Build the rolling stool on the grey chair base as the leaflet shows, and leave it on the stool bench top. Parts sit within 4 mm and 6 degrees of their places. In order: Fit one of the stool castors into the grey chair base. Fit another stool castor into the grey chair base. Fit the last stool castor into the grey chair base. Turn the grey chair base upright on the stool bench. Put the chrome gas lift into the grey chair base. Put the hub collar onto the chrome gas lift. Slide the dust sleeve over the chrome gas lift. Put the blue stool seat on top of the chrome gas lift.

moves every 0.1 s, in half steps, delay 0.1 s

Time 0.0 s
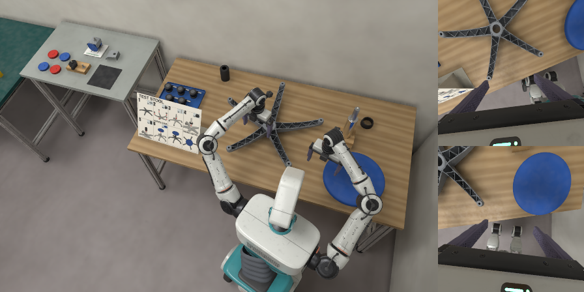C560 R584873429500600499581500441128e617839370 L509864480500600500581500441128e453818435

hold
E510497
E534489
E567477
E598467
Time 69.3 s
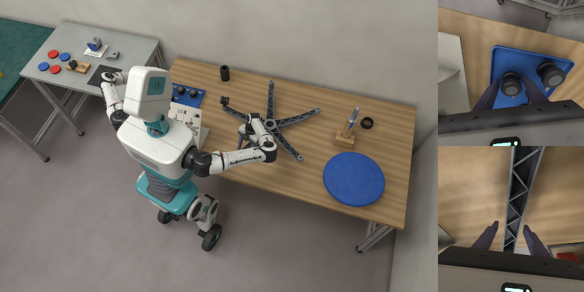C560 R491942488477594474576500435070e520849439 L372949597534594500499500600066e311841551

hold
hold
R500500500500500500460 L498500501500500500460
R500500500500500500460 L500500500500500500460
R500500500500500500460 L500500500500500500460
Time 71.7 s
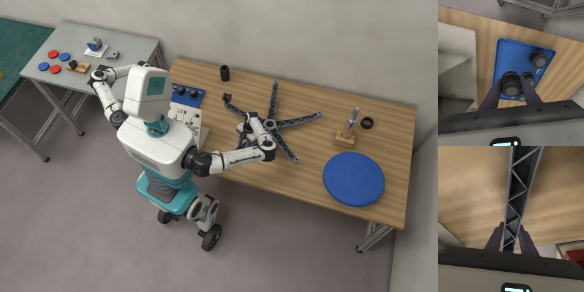C560 R486942493474594477566500425038e519850442 L373925596534594499496502600049e303831547

R479500533500516500500 L531482491482472494500
R479500533500516500500 L535490490481470495500
R477500534500518500500 L535490490481470495500
R479500533500518500500 L534490488479470496500
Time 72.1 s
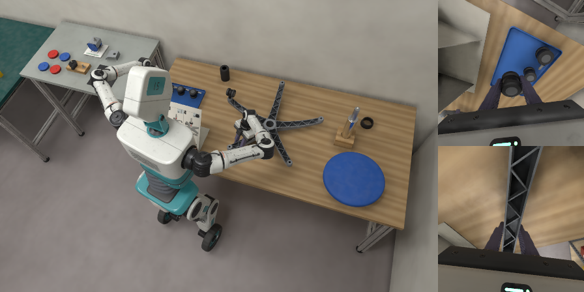C560 R481942500471594480556500417038e517851445 L379921594538593495478514597049e305831548

R479500533500518500500 L532490488479470496500
R482500534500518500500e492498523 L532490488480472498500
R482500534500518500500 L531490487480472498500e517494508
R485500535500516500500 L531488487480470498500
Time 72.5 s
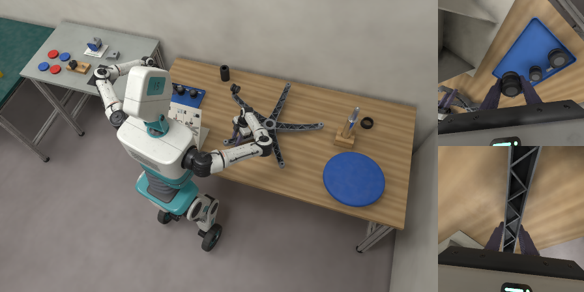C560 R477942507468594485543500410038e515852449 L386919592542590489458530586049e309831550

R486500534500516500500 L531486487480470498500
R490500537500516500500 L530490485478472499500
R492500538500516500500 L532492488477472497500
R493498540500518500500 L534492488478472499500
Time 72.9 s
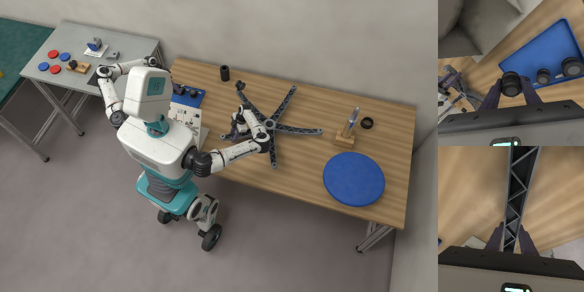C560 R473942515467594489530500405038e513853454 L393916589546588484441543568049e312829551

R493496540501518502500 L534490488476472499500
R495492539499518503500 L533488486476472499500
R496490537500518504500 L531488487477472501500
R499490538502520504500 L531488487477472501500
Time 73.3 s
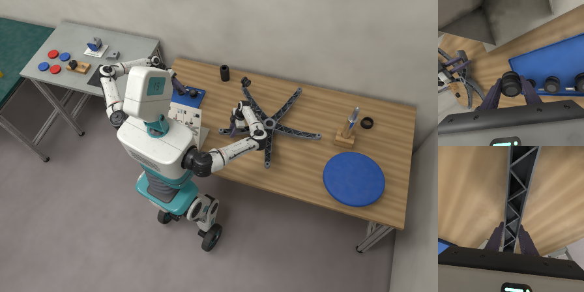C560 R471941524464593493517499402038e510854459 L401914586550584479428554544049e315830553

R501490537502520504500 L533488486477474501500
R502488536500520504500 L534490488477474501500
R504488535500520504500 L532490488477474501500
R506488534502520504500 L531490487475474502500
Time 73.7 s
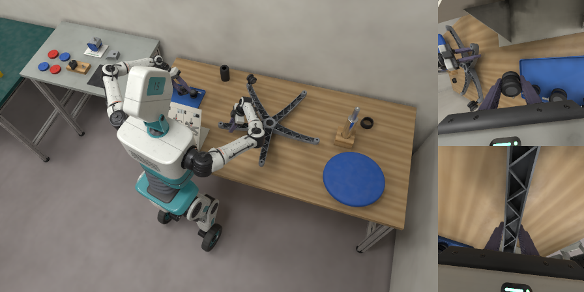C560 R471939532460592498505500400038e507854462 L408912584554580475421559518049e319829554

R508488534502522504500 L531490487475474502500e520494507
R509486537502524504500 L531490487475476502500
R511486537500524504500 L532486488474476505500
R513486536502524504500 L531486487474474505500
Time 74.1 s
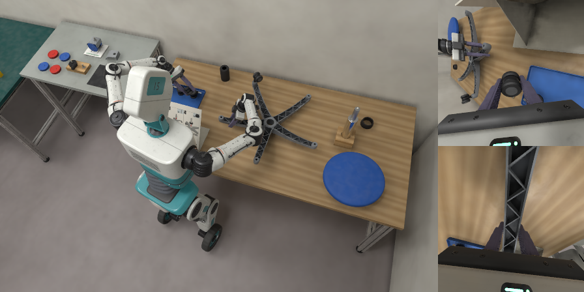C560 R472936541457590504490500401038e503855466 L416909581558576470419557487049e324829556

R513486536502522504500 L531488487474474505500
R513484536502522504500 L533488486473476503500
R516486537502524504500 L534488488473476503500
R518486536501524502500 L532490488474478505500
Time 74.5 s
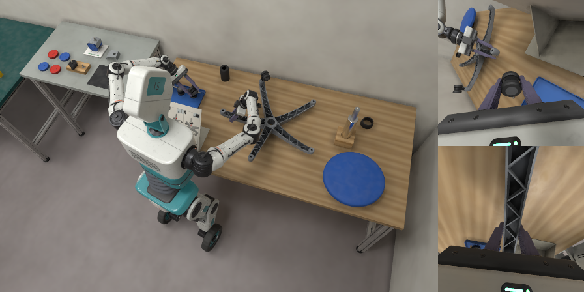C560 R474933548454588510478500402038e502855468 L422907578561572466422550463049e327829557

R516488532501522502500 L529490487474478505500
R516488528501520502500 L528490488474478505500
R514490522501518502500 L529490487472478506500
R512492517501516502500 L531490487472478506500
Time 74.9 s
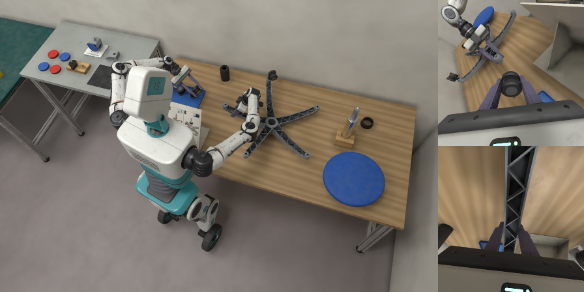C560 R477931555453587517465500406038e499855471 L429905576565567463428537441049e331829557

R509496511501514502500 L533490486472478506500
R507498506 L531490487472478506500
R503498503 L530492489470478506500
L530492489471480508500
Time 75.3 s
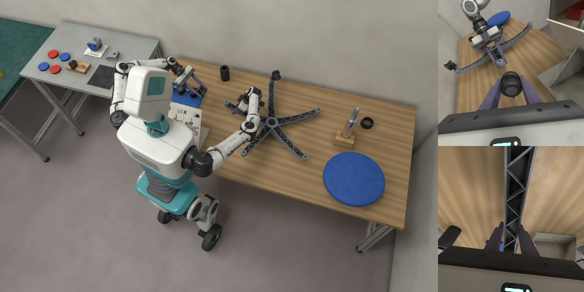C560 R478930558453586521460500408038e498855472 L436903573568561460439518423049e335830558

L529490487471480508500
L529490487470480506500
L529492487470480506500
L529492487471482508500
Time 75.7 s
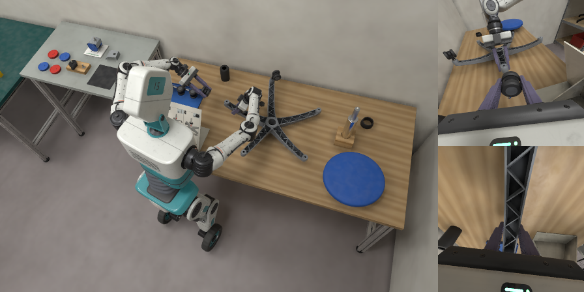C560 R478930558453586521460500409038e498855472 L443902571571556458452495413049e339831558

L528490488471482508500
L528492488471482508500
L529494487470482506500e524502501
Re507492497 L528492488468482507500
